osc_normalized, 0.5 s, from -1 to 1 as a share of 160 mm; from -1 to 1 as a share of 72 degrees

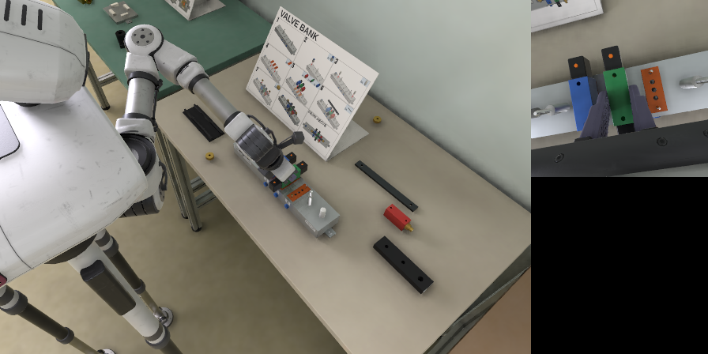R 616 -58 83, 48 1 -88, 2 -100 0, 25. Base. Camera 180 -537 937, 36 48 -80, 80 -60 0

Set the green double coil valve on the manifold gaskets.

[0.000, -0.003, -0.039, 0.000, 0.000, 0.000, 1.00, 0.000, 0.000, 0.000]
